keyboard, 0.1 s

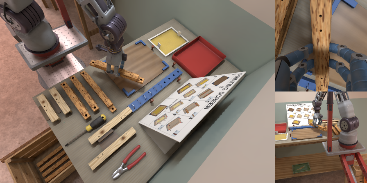R -51 591 402, 0 100 0, 33 0 94, 23, tips 18 -19 146, 18 20 146, -18 20 146, -18 -19 146. Base. Camera 1505, 9 90 43, 100 -10 0

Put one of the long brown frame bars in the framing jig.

> d10 w1 q4 x14
